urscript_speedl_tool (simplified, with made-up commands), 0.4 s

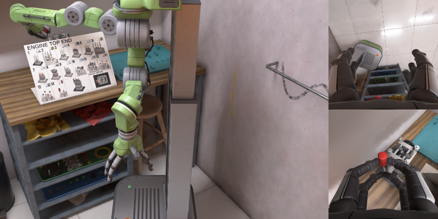R -646 751 1908, 19 69 70, 96 0 -26, 13, tips 18 -15 147, 18 14 146, -18 6 146, -18 -6 146. L -101 858 941, 0 100 0, -92 0 -40, 126, tips 18 74 147, 18 -74 147, -18 -74 147, -18 74 147. Base. Camera 1782, 1 54 84, 100 -2 0

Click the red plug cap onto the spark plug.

right: speedl(in_tool([0.002, 0.006, -0.002, 0.00, 0.02, 0.00]), a=5)
right: rq_move(254)
right: set_thumb([0.000, 0.000, 0.000])
right: set_index([0.000, 0.000, 0.000])
right: set_middle([0.000, 0.000, 0.000])
right: set_ring([0.000, 0.000, 0.000])
left: speedl(in_tool([0.000, 0.000, 0.000, 0.00, 0.00, 0.00]), a=5)
left: rq_move(0)
left: set_thumb([0.000, 0.000, 0.000])
left: set_index([0.000, 0.000, 0.000])
left: set_middle([0.000, 0.000, 0.000])
left: set_ring([0.000, 0.000, 0.000])
set_base([0.000, 0.000, 0.000])
